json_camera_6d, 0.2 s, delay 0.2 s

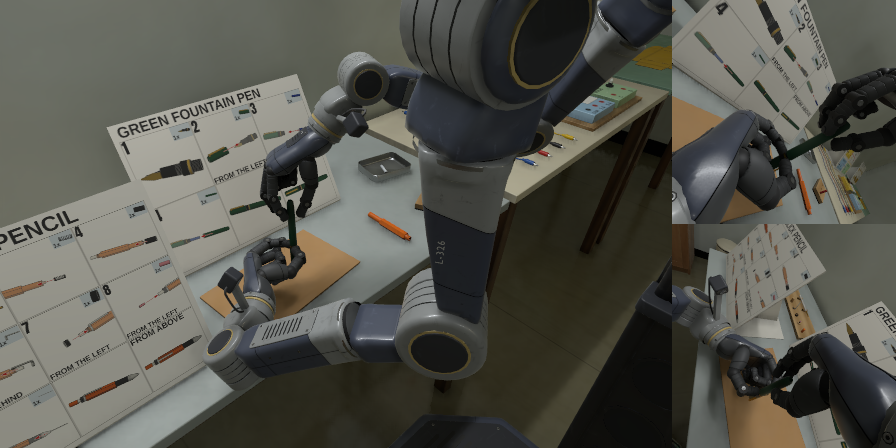R -73 -22 756, -1 87 50, -99 6 -14, 13, tips 15 33 124, 24 60 126, 6 61 125, -10 42 59, -22 40 54. L -68 38 804, 72 -46 52, 68 35 -64, 0, tips 18 -35 106, 19 -55 108, 6 -45 63, -10 -43 57, -20 -38 54. Base. Camera 611, 0 -80 -60
{"right": {"position": [-0.073, -0.022, 0.756], "rotation": [0.149, 0.491, -0.858, -0.989, 0.063, -0.135], "gripper": 0.013, "thumb": [0.015, 0.033, 0.124], "index": [0.024, 0.060, 0.126], "middle": [0.006, 0.061, 0.125], "ring": [-0.010, 0.042, 0.059], "little": [-0.022, 0.040, 0.054]}, "left": {"position": [-0.068, 0.038, 0.804], "rotation": [-0.111, -0.818, -0.564, 0.682, 0.350, -0.643], "gripper": 0.000, "thumb": [0.018, -0.035, 0.106], "index": [0.019, -0.055, 0.108], "middle": [0.006, -0.045, 0.063], "ring": [-0.010, -0.043, 0.057], "little": [-0.020, -0.038, 0.054]}, "base": [0.000, 0.000, 0.000]}

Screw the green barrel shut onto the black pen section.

{"right": {"position": [-0.074, -0.023, 0.759], "rotation": [0.838, 0.280, -0.468, -0.545, 0.402, -0.736], "gripper": 0.012, "thumb": [0.015, 0.033, 0.124], "index": [0.024, 0.060, 0.126], "middle": [0.006, 0.061, 0.125], "ring": [-0.010, 0.039, 0.064], "little": [-0.021, 0.039, 0.058]}, "left": {"position": [-0.068, 0.038, 0.804], "rotation": [-0.112, -0.819, -0.563, 0.681, 0.350, -0.643], "gripper": 0.000, "thumb": [0.020, -0.054, 0.095], "index": [0.022, -0.039, 0.096], "middle": [0.006, -0.045, 0.064], "ring": [-0.010, -0.042, 0.057], "little": [-0.019, -0.038, 0.054]}, "base": [0.000, 0.000, 0.000]}
